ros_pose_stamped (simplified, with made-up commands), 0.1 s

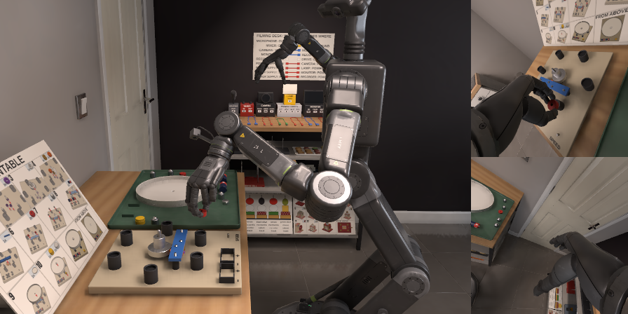R 305 -330 353, 0 0 -100, 100 0 0, 96, tips 15 -12 123, 21 106 124, 4 106 125, -13 107 122, -28 104 102. L 346 476 108, 0 0 -100, -33 -94 0, 18, tips 15 -29 124, 24 -62 125, 6 -61 125, -10 -43 56, -22 -42 51. Base. Camera 40 1368 524, 23 -93 -28, -97 -24 1
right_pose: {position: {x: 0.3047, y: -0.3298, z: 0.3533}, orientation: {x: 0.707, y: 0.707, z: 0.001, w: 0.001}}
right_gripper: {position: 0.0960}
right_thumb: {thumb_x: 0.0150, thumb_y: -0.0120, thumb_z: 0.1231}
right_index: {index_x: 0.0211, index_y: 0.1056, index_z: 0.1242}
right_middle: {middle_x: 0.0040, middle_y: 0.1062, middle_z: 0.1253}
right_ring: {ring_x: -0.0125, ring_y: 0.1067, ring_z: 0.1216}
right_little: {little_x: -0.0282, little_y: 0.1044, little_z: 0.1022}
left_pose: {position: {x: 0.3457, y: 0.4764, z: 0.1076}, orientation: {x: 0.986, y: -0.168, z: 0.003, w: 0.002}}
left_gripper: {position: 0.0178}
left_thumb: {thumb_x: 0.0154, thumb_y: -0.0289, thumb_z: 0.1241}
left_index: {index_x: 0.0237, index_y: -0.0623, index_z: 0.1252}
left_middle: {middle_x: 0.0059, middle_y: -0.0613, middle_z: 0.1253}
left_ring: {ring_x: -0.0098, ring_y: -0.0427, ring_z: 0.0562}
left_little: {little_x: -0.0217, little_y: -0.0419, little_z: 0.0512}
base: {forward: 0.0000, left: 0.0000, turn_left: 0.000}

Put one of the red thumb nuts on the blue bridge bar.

right_pose: {position: {x: 0.3046, y: -0.3299, z: 0.3533}, orientation: {x: 0.707, y: 0.707, z: 0.001, w: 0.001}}
left_pose: {position: {x: 0.3500, y: 0.4947, z: 0.1062}, orientation: {x: 0.996, y: -0.094, z: 0.003, w: 0.001}}
left_gripper: {position: 0.0033}
left_thumb: {thumb_x: 0.0155, thumb_y: -0.0446, thumb_z: 0.1193}
left_index: {index_x: 0.0226, index_y: -0.0552, index_z: 0.1232}
left_middle: {middle_x: 0.0054, middle_y: -0.0523, middle_z: 0.1219}
left_ring: {ring_x: -0.0099, ring_y: -0.0429, ring_z: 0.0558}
left_little: {little_x: -0.0212, little_y: -0.0410, little_z: 0.0520}
